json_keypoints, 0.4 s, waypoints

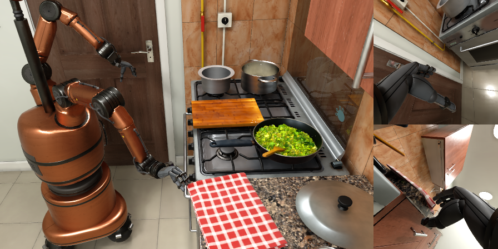R 107 -817 898, 1 -90 -44, 0 -44 90, 50, tips 13 8 105, 18 71 106, 4 70 105, -10 71 102. L 426 -54 995, 0 0 -100, -100 0 0, 81, tips 13 10 103, 18 -89 104, 3 -89 105, -11 -90 102. Camera -450 -1411 1707, 58 60 -55, 70 -71 -3
{"right": {"points": [105.5, -709.0, 950.9, 106.7, -801.7, 867.1, 106.5, -832.2, 929.9], "thumb": [12.8, 8.0, 104.6], "index": [17.6, 70.7, 105.5], "middle": [3.5, 70.2, 105.2], "ring": [-10.4, 70.7, 102.2]}, "left": {"points": [426.0, -53.7, 1114.5, 375.6, -53.7, 994.5, 476.2, -53.6, 994.5], "thumb": [12.6, 10.3, 103.3], "index": [17.8, -89.0, 104.3], "middle": [3.4, -89.5, 105.3], "ring": [-10.6, -90.1, 102.1]}}

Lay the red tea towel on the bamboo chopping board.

{"right": {"points": [108.9, -736.8, 951.9, 109.4, -830.2, 868.9, 109.2, -860.2, 932.1], "thumb": [12.9, 7.7, 104.6], "index": [17.5, 71.0, 105.5], "middle": [3.5, 70.2, 105.1], "ring": [-10.3, 70.9, 102.2]}, "left": {"points": [426.2, -53.7, 1114.0, 375.9, -53.7, 994.1, 476.5, -53.6, 994.0]}}
